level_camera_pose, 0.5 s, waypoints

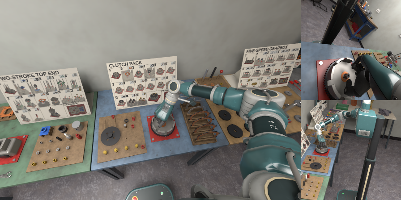R 72 658 338, -6 100 3, -57 -1 -82, 22, tips 16 21 107, 17 72 108, 6 44 70, -10 42 61, -22 40 55. Base. Head -11 53. Camera 1524, 0 80 60, 100 0 0
R518665335494600503443499418022t500500500i500500500m500500500r500500500l500500500 B500500500 E500500

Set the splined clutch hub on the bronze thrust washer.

R518662335494600503443499418024t500498499i500503499m500500504r500498505l501498504
